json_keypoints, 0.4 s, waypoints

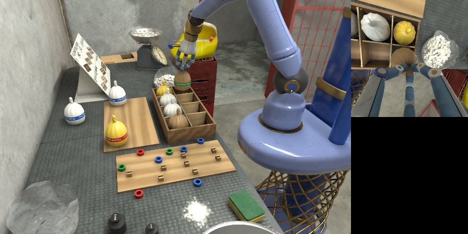R 338 -433 190, 19 -22 -96, -36 -92 14, 9, tips 0 -13 146, 10 5 146, -10 6 147. Base. Camera 618 690 632, -18 -83 -53, -98 22 -1
{"arm": {"points": [315.1, -406.9, 305.1, 342.7, -420.2, 188.2, 332.4, -446.5, 192.3], "thumb": [0.0, -13.5, 146.3], "index": [9.9, 5.1, 146.2], "middle": [-10.3, 6.5, 146.5]}, "base": [0.0, 0.0, 0.000]}

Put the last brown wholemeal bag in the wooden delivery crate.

{"arm": {"points": [314.3, -408.8, 286.1, 340.3, -426.1, 169.8, 333.1, -444.6, 172.6], "thumb": [0.0, -3.5, 141.5], "index": [-1.3, -2.3, 139.3], "middle": [1.1, -1.9, 139.5]}, "base": [0.1, 0.1, 0.000]}
